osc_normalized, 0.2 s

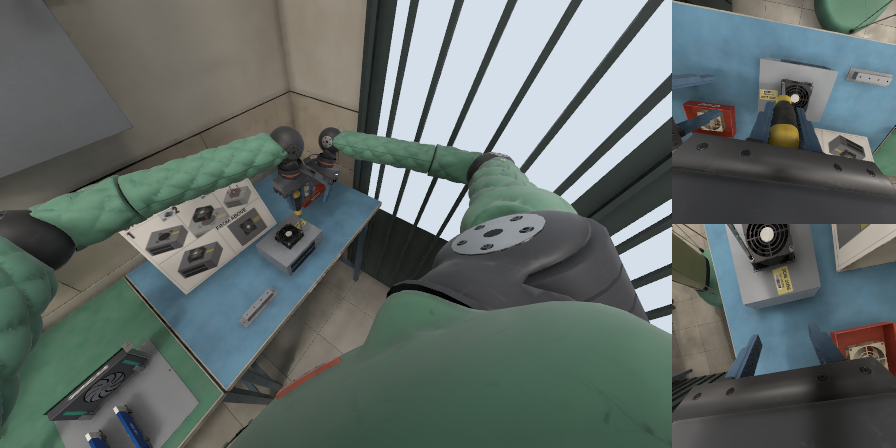R 679 -401 164, -11 41 -91, 96 28 1, 66. L 605 -272 254, 0 0 -100, -21 98 0, 29. Base. Head -38 50. Camera 123 -54 770, 50 -39 -77, -62 -79 0

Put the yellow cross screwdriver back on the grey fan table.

[0.002, -0.001, -0.002, 0.000, 0.000, 0.000, -0.20, 0.008, 0.002, 0.005, -0.001, 0.008, -0.110, 1.00, 0.000, 0.000, 0.000, 0.000, 0.000]
